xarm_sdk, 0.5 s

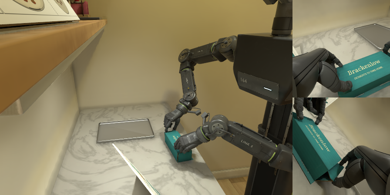R 373 -237 866, 29 3 -96, 92 27 28, 21, tips 11 16 105, 12 62 105, 5 37 62, -8 34 55, -17 33 50. L 391 -79 883, -4 -51 -86, -100 8 0, 27, tips 14 -12 104, 12 -66 105, 5 -37 62, -8 -33 56, -18 -33 50. Base. Camera 768 563 1408, -30 -88 -37, -94 33 -2
right.set_servo_cartesian([373.4, -236.8, 866.2, 163.5, 2.7, 105.5])
right.set_gripper_position(223)
right.move_thumb(11.3, 15.8, 104.7)
right.move_index(12.5, 62.4, 105.3)
right.move_middle(5.2, 36.7, 62.4)
right.move_ring(-8.0, 33.6, 55.4)
right.move_little(-17.4, 33.3, 49.8)
left.set_servo_cartesian([391.1, -78.9, 882.8, 180.0, -30.5, -94.3])
left.set_gripper_position(280)
left.move_thumb(14.0, -12.2, 104.2)
left.move_index(12.3, -66.2, 105.4)
left.move_middle(5.1, -36.6, 62.0)
left.move_ring(-8.2, -33.5, 55.6)
left.move_little(-18.0, -32.7, 50.0)
base.move(0.0, 0.0, 0.0)

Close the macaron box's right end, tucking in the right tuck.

right.set_servo_cartesian([376.9, -229.0, 872.4, 157.7, 1.2, 91.5])
right.set_gripper_position(202)
right.move_thumb(12.9, 17.6, 103.7)
right.move_index(12.7, 62.3, 105.9)
right.move_middle(5.2, 36.8, 61.9)
right.move_ring(-8.0, 33.6, 54.9)
right.move_little(-17.2, 33.3, 49.9)
left.set_servo_cartesian([387.5, -77.9, 873.1, 179.8, -29.8, -94.9])
left.set_gripper_position(118)
left.move_thumb(-6.0, -11.2, 101.2)
left.move_index(14.0, -48.3, 102.4)
left.move_middle(5.0, -36.6, 62.1)
left.move_little(-17.7, -32.8, 49.5)
